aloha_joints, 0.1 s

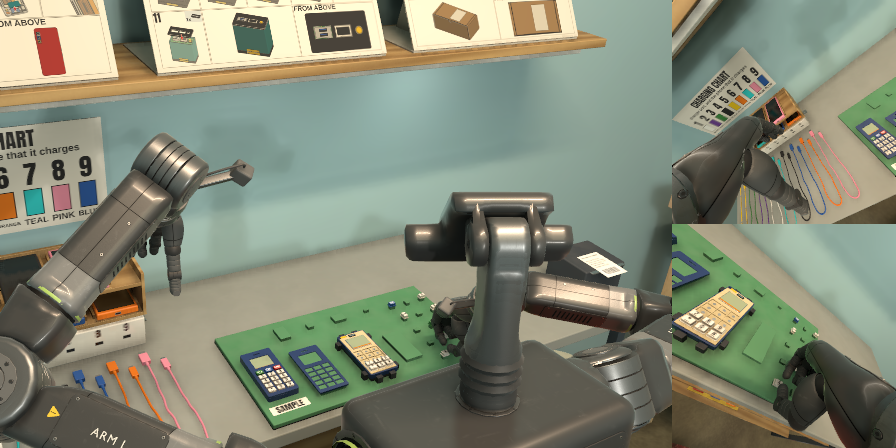R joints 58 75 -56 131 51 -74 59, 428 -302 29, 0 0 -100, 100 -6 0, 1, tips 18 35 106, 18 59 108, 7 43 74, -10 40 66, -21 39 60. L joints 114 49 -67 106 80 -101 53, 479 215 304, 0 0 -100, -100 0 0, 96, tips 15 12 123, 21 -106 124, 4 -106 125, -13 -107 122, -28 -104 102. Torso joints 232. Base. Camera -423 479 864, 76 -46 -46, -49 -87 6
[1.988, 0.852, -1.174, 1.842, 1.402, -1.767, 0.931, 1.00, 0.015, 0.012, 0.123, 0.021, -0.106, 0.124, 0.004, -0.106, 0.125, -0.013, -0.107, 0.122, -0.028, -0.104, 0.102, 1.011, 1.317, -0.972, 2.281, 0.882, -1.286, 1.030, 0.01, 0.018, 0.035, 0.106, 0.018, 0.059, 0.108, 0.007, 0.043, 0.074, -0.010, 0.040, 0.066, -0.021, 0.039, 0.060, 0.232, 0.000, 0.000, 0.000]

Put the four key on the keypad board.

[1.989, 0.852, -1.174, 1.842, 1.401, -1.768, 0.931, 1.00, 0.015, 0.012, 0.123, 0.021, -0.106, 0.124, 0.004, -0.106, 0.125, -0.013, -0.107, 0.122, -0.028, -0.104, 0.102, 1.008, 1.318, -0.974, 2.281, 0.878, -1.282, 1.033, 0.01, 0.018, 0.035, 0.106, 0.018, 0.059, 0.108, 0.007, 0.043, 0.074, -0.010, 0.040, 0.066, -0.021, 0.039, 0.059, 0.232, 0.000, 0.000, -0.001]
